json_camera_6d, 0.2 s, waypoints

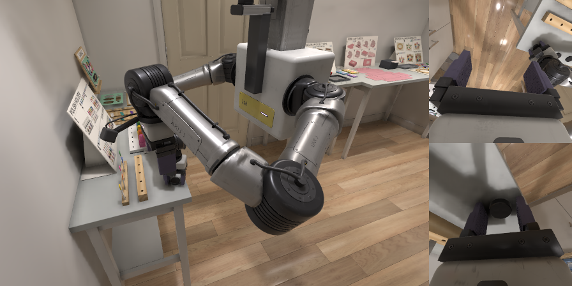R -152 142 875, 0 85 53, 100 2 -4, 52. L -130 30 543, 0 85 53, -47 -47 74, 94. Base. Camera 601, 0 -85 -53
{"right": {"position": [-0.152, 0.142, 0.875], "rotation": [0.048, -0.533, 0.845, 0.999, 0.024, -0.041], "gripper": 0.052}, "left": {"position": [-0.130, 0.030, 0.543], "rotation": [-0.881, 0.252, -0.400, -0.472, -0.471, 0.745], "gripper": 0.094}, "base": [0.000, 0.000, 0.000]}

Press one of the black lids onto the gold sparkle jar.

{"right": {"position": [-0.152, 0.142, 0.875], "rotation": [0.048, -0.532, 0.845, 0.999, 0.025, -0.041], "gripper": 0.027}, "left": {"position": [-0.130, 0.030, 0.543], "rotation": [-0.881, 0.251, -0.400, -0.472, -0.471, 0.745], "gripper": 0.094}, "base": [0.000, 0.000, 0.000]}
